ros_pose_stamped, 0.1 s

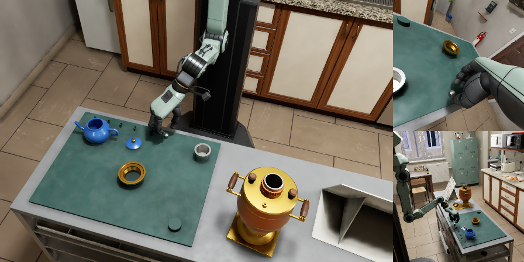R 485 -46 66, 1 0 -100, 79 -62 0, 30, tips 20 32 149, 30 81 150, 8 81 150, -13 48 80. Base. Camera 1274 298 1093, -61 -18 -77, -33 94 4
pose: {position: {x: 0.4850, y: -0.0463, z: 0.0665}, orientation: {x: -0.899, y: -0.437, z: -0.003, w: 0.000}}
gripper: {position: 0.0298}
thumb: {thumb_x: 0.0196, thumb_y: 0.0317, thumb_z: 0.1492}
index: {index_x: 0.0304, index_y: 0.0806, index_z: 0.1501}
middle: {middle_x: 0.0078, middle_y: 0.0807, middle_z: 0.1499}
ring: {ring_x: -0.0133, ring_y: 0.0485, ring_z: 0.0797}
base: {forward: 0.0000, left: 0.0000, turn_left: 0.000}

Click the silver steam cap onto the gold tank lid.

pose: {position: {x: 0.4842, y: -0.0490, z: 0.0529}, orientation: {x: -0.899, y: -0.437, z: -0.003, w: -0.002}}
gripper: {position: 0.0301}
thumb: {thumb_x: 0.0195, thumb_y: 0.0318, thumb_z: 0.1492}
index: {index_x: 0.0304, index_y: 0.0805, index_z: 0.1501}
ring: {ring_x: -0.0133, ring_y: 0.0479, ring_z: 0.0795}
